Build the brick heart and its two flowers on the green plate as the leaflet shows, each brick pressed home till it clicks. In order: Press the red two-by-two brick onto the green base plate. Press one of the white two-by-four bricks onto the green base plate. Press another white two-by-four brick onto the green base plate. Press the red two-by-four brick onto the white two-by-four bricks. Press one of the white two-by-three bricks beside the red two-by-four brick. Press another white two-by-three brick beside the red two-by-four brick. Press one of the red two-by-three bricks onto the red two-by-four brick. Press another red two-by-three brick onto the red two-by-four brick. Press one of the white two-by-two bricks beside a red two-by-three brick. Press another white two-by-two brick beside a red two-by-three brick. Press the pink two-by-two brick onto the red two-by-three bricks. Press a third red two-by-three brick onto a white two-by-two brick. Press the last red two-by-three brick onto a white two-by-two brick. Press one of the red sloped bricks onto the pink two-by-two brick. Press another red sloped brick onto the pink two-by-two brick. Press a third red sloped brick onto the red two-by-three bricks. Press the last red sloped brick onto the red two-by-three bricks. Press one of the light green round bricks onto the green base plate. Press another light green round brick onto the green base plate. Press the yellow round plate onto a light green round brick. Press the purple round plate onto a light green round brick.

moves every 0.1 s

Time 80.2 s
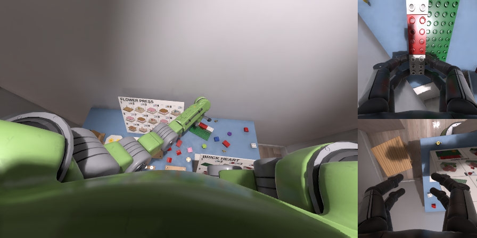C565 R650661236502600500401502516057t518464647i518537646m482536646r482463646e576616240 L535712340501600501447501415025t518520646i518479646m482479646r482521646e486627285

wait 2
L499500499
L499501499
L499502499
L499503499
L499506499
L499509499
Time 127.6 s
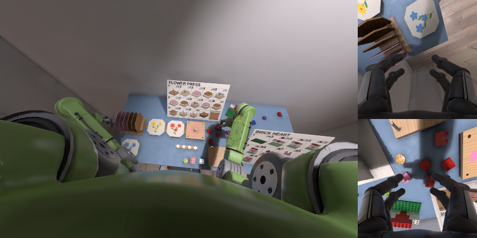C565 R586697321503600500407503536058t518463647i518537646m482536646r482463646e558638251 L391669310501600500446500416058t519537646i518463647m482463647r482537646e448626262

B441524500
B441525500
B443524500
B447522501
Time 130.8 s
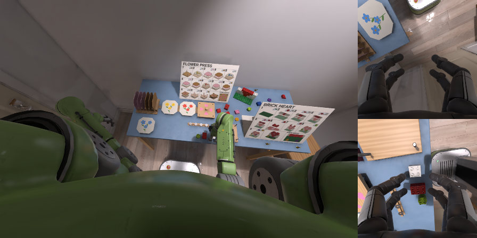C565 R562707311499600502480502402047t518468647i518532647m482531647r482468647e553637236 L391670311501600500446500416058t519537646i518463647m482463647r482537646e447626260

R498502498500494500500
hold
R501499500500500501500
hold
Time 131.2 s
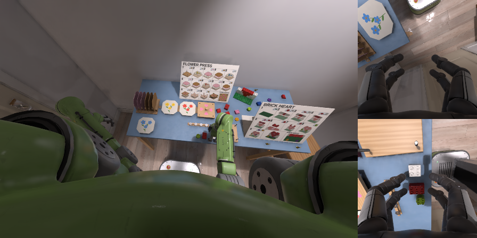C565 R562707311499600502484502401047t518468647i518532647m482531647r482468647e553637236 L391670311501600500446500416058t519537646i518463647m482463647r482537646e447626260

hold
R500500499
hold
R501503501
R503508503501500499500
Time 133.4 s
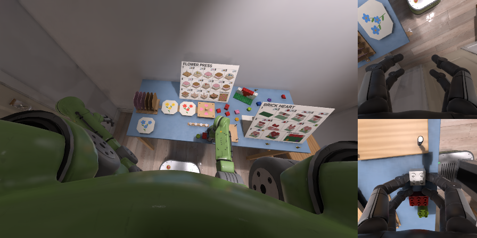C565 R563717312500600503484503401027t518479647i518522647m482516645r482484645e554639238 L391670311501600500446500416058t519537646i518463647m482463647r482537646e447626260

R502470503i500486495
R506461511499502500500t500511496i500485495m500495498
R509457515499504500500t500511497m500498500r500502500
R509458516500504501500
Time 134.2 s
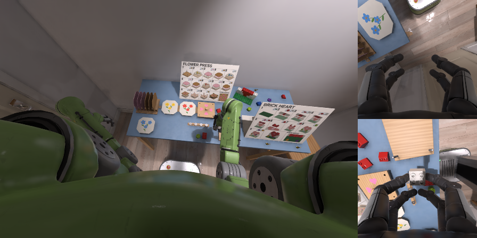C565 R567691321499600502476502403026t518480647i518522646m482508642r482492642e555634247 L391670311501600500446500416058t519537646i518463647m482463647r482537646e447626260

hold
hold
B503499500
R500499499 B509496500
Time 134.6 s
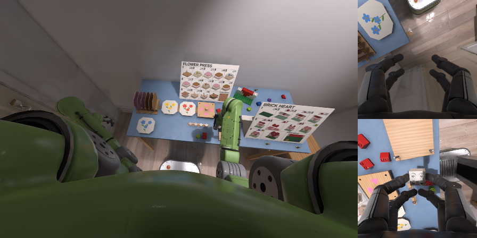C565 R568690322500600502476502403026t518480647i518522646m482508642r482492642e555634248 L391670311501600500446501416058t519537646i518463647m482463647r482537646e447626260

B518492500
B528488500
B537485500
B544482500
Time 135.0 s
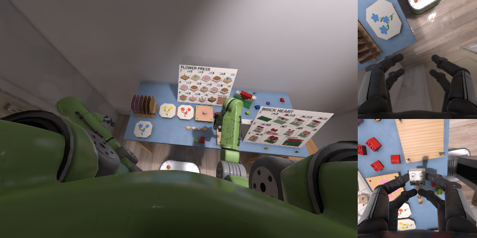C565 R568689323500600503476503403026t518480647i518522646m482508642r482492642e556634250 L392670312501600500446501416058t519537646i518463647m482463647r482537646e448626262

B549480500
B552478500
B555477501
B555477501
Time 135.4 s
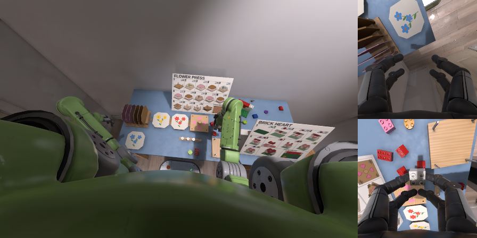C565 R568690322500600502476502403026t518480647i518522646m482508642r482492642e555634248 L391670311501600500446500416058t519537646i518463647m482463647r482537646e447626260

B553478500
B550479500
B545481500
B539484500
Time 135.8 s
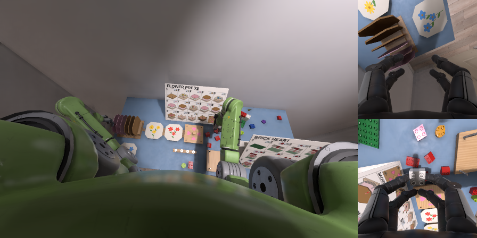C565 R567690321499600502476502403026t518480647i518522646m482508642r482492642e555633246 L391670310501600500446500416058t519537646i518463647m482463647r482537646e446626258

B532487500
B522491500
B513495500
hold
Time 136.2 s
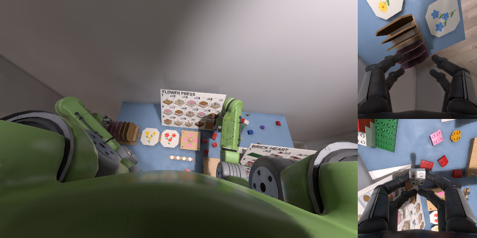C566 R567690320499600502476502403026t518480647i518522646m482508642r482492642e554633245 L391669310501600500446500416058t519537646i518463647m482463647r482537646e446626258

R498498497
hold
L500500500
hold
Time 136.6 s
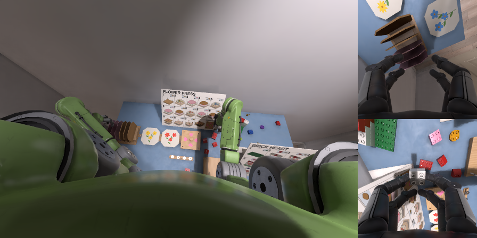C565 R568689322500600502476502403026t518480647i518522646m482508642r482492642e556634248 L392670311501600500446501416058t519537646i518463647m482463647r482537646e447626261

hold
hold
hold
hold
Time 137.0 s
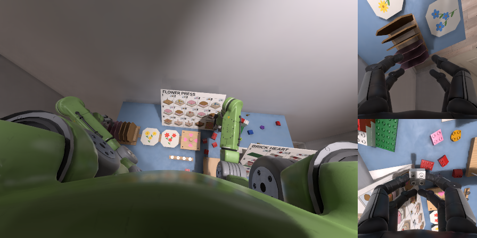C565 R568690322500600502476502403026t518480647i518522646m482508642r482492642e555634247 L391670311501600500446500416058t519537646i518463647m482463647r482537646e446626259

R506497492500502500500
R513495488500503500500
R520496499500504500500
R524498513500505500500
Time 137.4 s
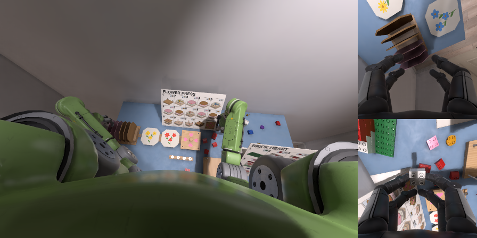C565 R573688320500600502472502404026t518480647i518522646m482508642r482492642e556633247 L391670311501600500446501416058t519537646i518463647m482463647r482537646e447626260

R526498523500506500500
R527498529500507499500
R528499532500507499500
R527501534501507499500
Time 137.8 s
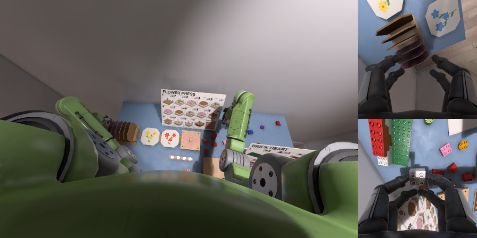C565 R584688332500600501463501407026t518480647i518522646m482508642r482492642e561632261 L391670311501600500446500416058t519537646i518463647m482463647r482537646e447626260

R527503536501508499500
R525507537501508500500
R519509532501506500500
R512509524501505499500
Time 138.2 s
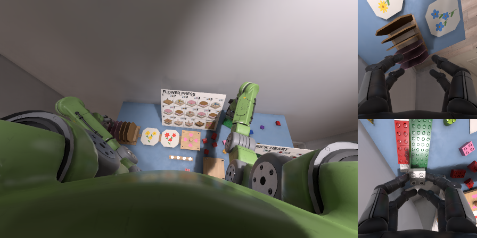C565 R594691348500600501453501412026t518480647i518522646m482508642r482492642e568628277 L391670311501600500446500416058t519537646i518463647m482463647r482537646e447626259

R507508517501504499500
R503508512
R501509508501502499500
R500509505501502500500
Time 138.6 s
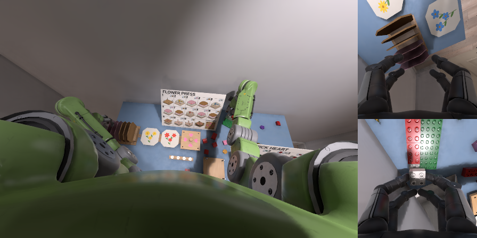C565 R597695354501600501449501414026t518480647i518522646m482508642r482492642e570625284 L391670311501600500446500416058t519537646i518463647m482463647r482537646e447626259

R500510503501502500500
R501513501
R501516500
R501516500
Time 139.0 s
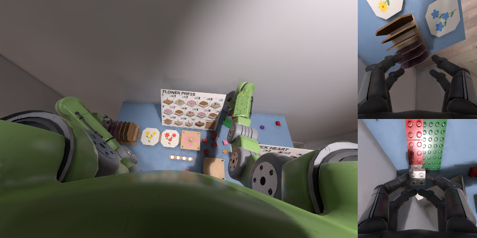C565 R597701355501600502447502415026t518480647i518522646m482508642r482492642e571626285 L391670311501600500446500416058t519537646i518463647m482463647r482537646e447626259

R500510499
hold
R500500498
hold
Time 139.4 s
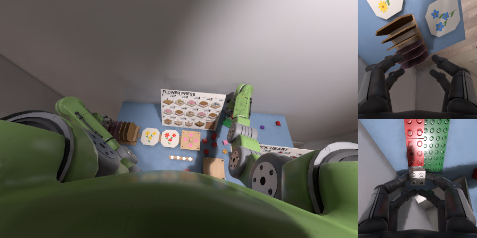C565 R597704355501600502447502415026t518480647i518522646m482508642r482492642e571626285 L391670311501600500446500416058t519537646i518463647m482463647r482537646e447626259

Rt500514495i500482495m500496499r500503499
R502501499501501500500t500522490i500471488m500486493r500514493
R504503498502501499500t500527487i500463482m500479488r500521488
R504504498i500462481m500481488
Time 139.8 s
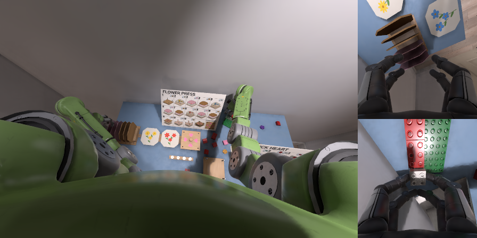C565 R598705355501600503447503415025t518481646i518522647m482505642r482494642e571627285 L391670311501600500446500416058t519537646i518463647m482463647r482537646e447626259

R502503498501500500500t500528487i500460480m500480488r500520488
R501501499501500500500
R501501499
R500501499
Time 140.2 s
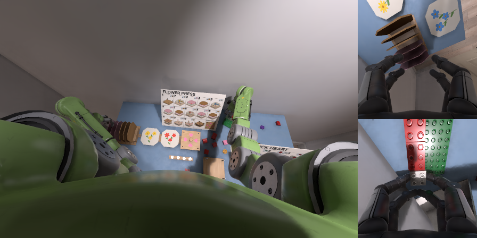C565 R598706355501600504447504415025t518481646i518522647m482505641r482495641e571627284 L391670311501600500446500416058t519537646i518463647m482463647r482537646e447626259

R500501499
hold
hold
R500501500499500501500
R500501501497500502500
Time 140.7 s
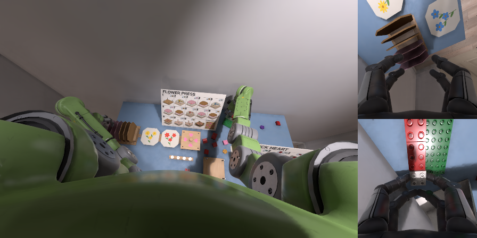C565 R599706356501600503447503416025t518482646i518522647m482505641r482495641e572627286 L391670311501600500446500416058t519537646i518463647m482463647r482537646e447626260

R500501501
hold
R499501499
hold
R500501498
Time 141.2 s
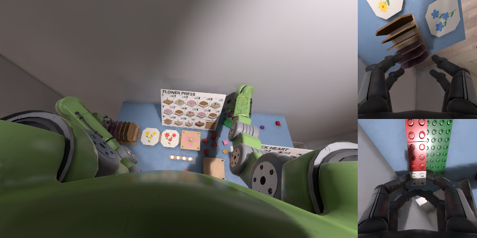C565 R598707356500600501447501415025t518482646i518522647m482505641r482495641e572625287 L391670311501600500446500416058t519537646i518463647m482463647r482537646e447626260

R501502498
hold
R500502499
R500503499
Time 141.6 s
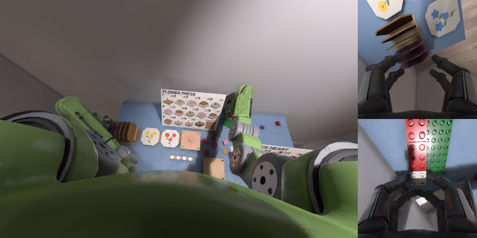C565 R599707356500600502447501415025t518482646i518522647m482505641r482495641e573625288 L391670311501600500446501416058t519537646i518463647m482463647r482537646e447626260

R500504499
R500506499
R500508499
R500509499
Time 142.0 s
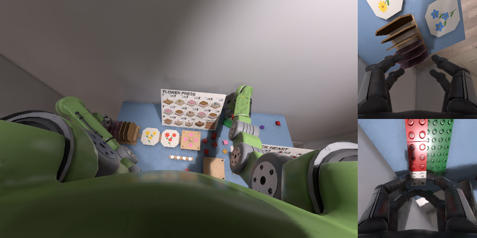C565 R599708357500600502446502416025t518482646i518523647m482505641r482495641e573625289 L391670311501600500446501416058t519537646i518463647m482463647r482537646e447626260

R500508498
R500508498
hold
hold
R500507498t500514495i500478493m500489495r500511495
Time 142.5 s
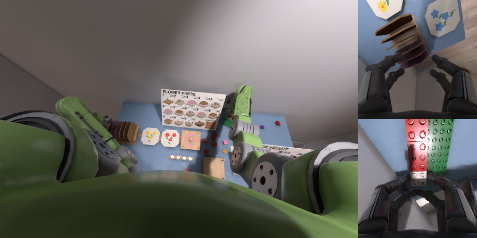C565 R599708357501600501446502416025t518482646i518523647m482505641r482495641e573625289 L392670311501600500446501416058t519537646i518463647m482463647r482537646e447626260

R500505498t500499500i500499500m500499500r500501500
R500504498i500501500m500501500r500499500
R500503498t500499500m500501500r500499500
Rt500499500i500501500m500501500r500499500
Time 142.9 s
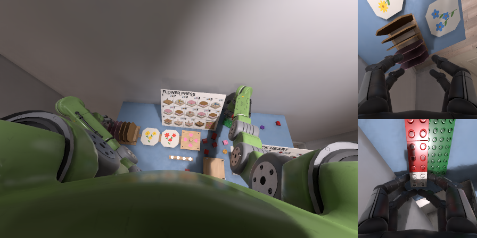C565 R598709356500600501447501415030t518480646i518525647m482507642r482493642e573625288 L391670311501600500446500416058t519537646i518463647m482463647r482537646e446626259

R500496498t500498500i500502500m500502500r500498500
R499490498t500491500i500507500m500515502r500486502
R499484498t500489500i500509499m500520503r500481503
R499484499t500493500i500506499m500518503r500482503
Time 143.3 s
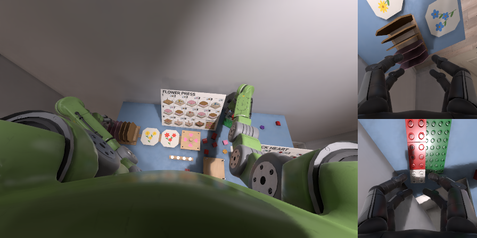C565 R598704356500600502447502415046t518470646i518532647m482522645r482478645e572625287 L391670311501600500446500416058t519537646i518463647m482463647r482537646e447626260

R500489499i500501500m500511502r500488502
R500492498i500498500m500506501
R500494496500502501500m500503501r500496501
R499495493500504500500
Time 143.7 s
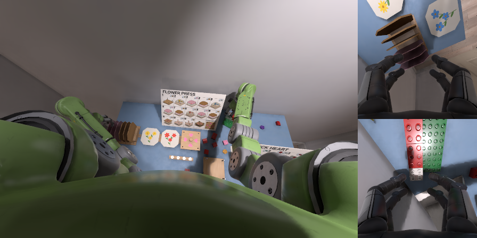C565 R598701355500600502445501417046t518469646i518532646m482530646r482470646e572626285 L391670311501600500446500416058t519537646i518463647m482463647r482537646e447626259

R499496490500504500500
R497498485499505500500
R496498480500508500500
R494498471500512500500
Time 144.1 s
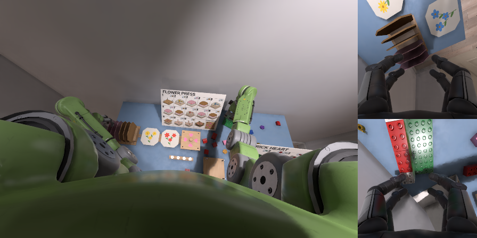C565 R597700348500600502436502423046t518469646i518531646m482531647r482469647e570629279 L391670311501600500446500416058t519537646i518463647m482463647r482537646e447626259

R492499461500516500500
R490500452500520500500
R489503446500522501500
R490506443500523501500
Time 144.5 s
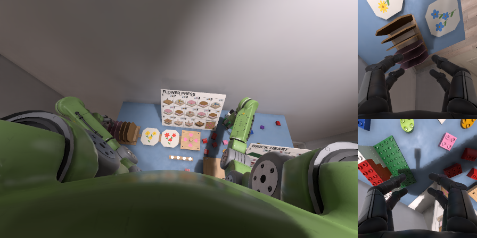C565 R592700327500600503416502445046t518469646i518531646m482531647r482469647e563636260 L391670311501600500446500416058t519537646i518463647m482463647r482537646e447626260

R491508444499523500500
R491511450499521500500
R492514459499518500500
R494516471499514501500
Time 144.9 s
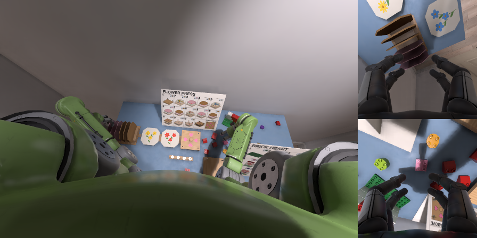C565 R588705308501600502404502473046t518469646i518531646m482531647r482469647e554639241 L391670311501600500446500416058t519537646i518463647m482463647r482537646e447626260

R496515483500510500500
R499509492500505500500
hold
R500500499
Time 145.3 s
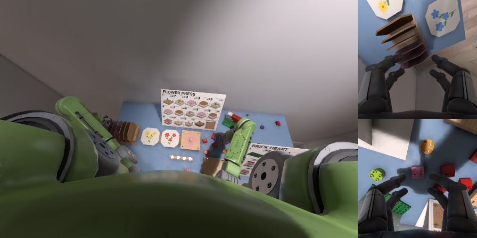C565 R588709305501600502402501479046t518469646i518531646m482531647r482469647e552639237 L391670311501600500446500416058t519537646i518463647m482463647r482537646e447626260

hold
R500501499
R499505501499500499500
R497510503
R498515502
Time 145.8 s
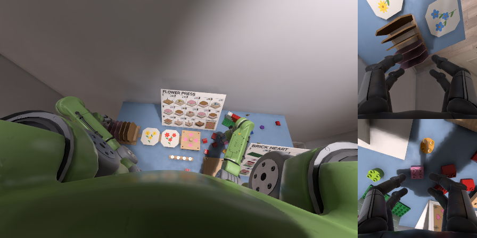C565 R587711306502600501402502479046t518469646i518531646m482531647r482469647e553640238 L391670311501600500446500416058t519537646i518463647m482463647r482537646e447626260

R500517501
R500514499
R500510499
R500505499
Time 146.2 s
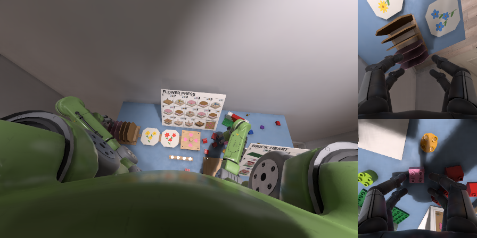C565 R587717306502600501402502479046t518469646i518531646m482531647r482469647e553641239 L391670311501600500446500416058t519537646i518463647m482463647r482537646e447626260

hold
hold
hold
R501501499500501500500t500505500i500495500m500494500r500505500
Rt500511500i500489500m500489500r500511500
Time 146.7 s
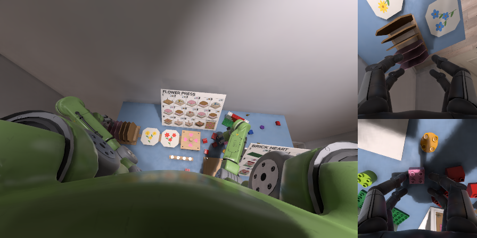C565 R587718306502600501402502479044t518470646i518530646m482529647r482470647e553641239 L391670311501600500446500416058t519537646i518463647m482463647r482537646e447626260

Rt500512500i500488500m500488500r500512500
Rt500512500i500488500m500488500r500512500
R501500499t501501499i500498499m500499499r500501499
R501498499t501503498i500493497m500497498r500503498
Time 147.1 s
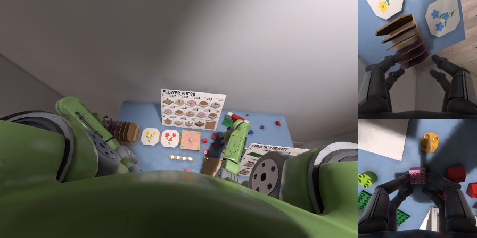C565 R587718306502600501402502480027t518480648i518523648m482517647r482482647e553641239 L391670311501600500446500416058t519537646i518463647m482463647r482537646e447626260

R500488499t500507496i500487495m500493496r500507496
R500477500t500509497m500491497r500509497
R502473501500496500500t500510497i500486496m500492498r500508498
R504472504500492500500
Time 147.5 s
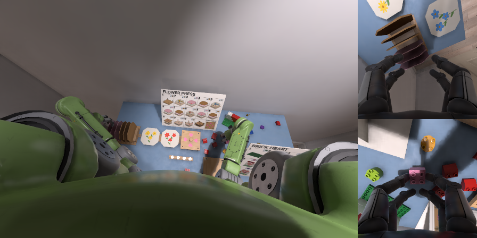C565 R587710307502600502403502477027t519479646i518522646m482510643r482490643e553639239 L391670311501600500446500416058t519537646i518463647m482463647r482537646e447626260

R507473511500489500500
R511474520500487500500
R518476532500483500500
R523478541499479500500
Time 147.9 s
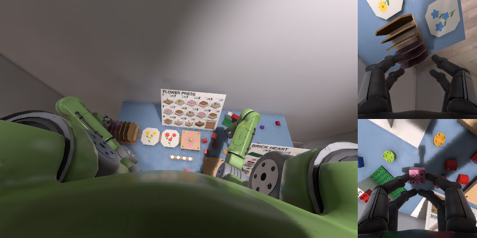C565 R592699315502600502409503458027t519479646i518522646m482508643r482492643e558637247 L391670311501600500446501416058t519537646i518463647m482463647r482537646e447626260

R527482546499477500500
R529487548500477500500
R528494547501478500500
R526499543501480500500
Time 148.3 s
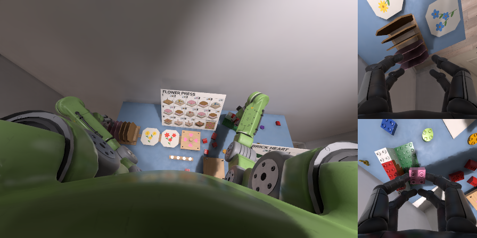C565 R604693335501600502429502430027t519479646i518522646m482507643r482492643e569631268 L391670311501600500446500416058t519537646i518463647m482463647r482537646e446626260

R522504535501483500500
R517509526501486499500
R509514514501491499500
R503515504502495499500
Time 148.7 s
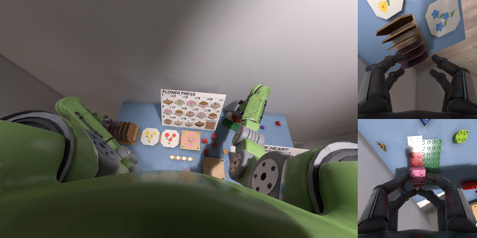C565 R612697347500600501446501416027t519479646i518522646m482507643r482492643e576625281 L391670311501600500446500416058t519537646i518463647m482463647r482537646e446626259

R500510499
hold
Ri501486496
Ri501486496
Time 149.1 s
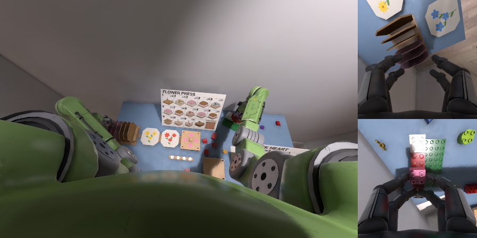C565 R612700347501600503447503415027t519479646i518522646m482507643r482492643e576626281 L391670311501600500446500416058t519537646i518463647m482463647r482537646e447626260

Rt500512496i501483494m500497498r500503498
R498501499t500520492i501471488m500486493r500514493
R496501499t500526488i501464482m500479488r500521488
R496501499500499500500i501464482
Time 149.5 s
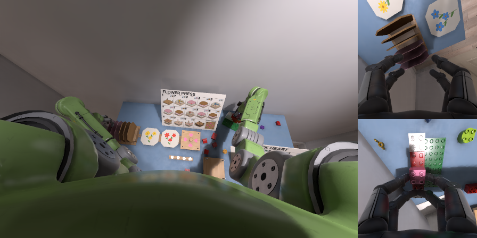C565 R612700347501600503447503415025t519480646i518521646m482505641r482494641e576627281 L391670311501600500446500416058t519537646i518463647m482463647r482537646e446626259

R498501499t500527487i502462481m500479488r500520488
R499501499i502462481
R499501499i502462481m500480488
Ri502462481
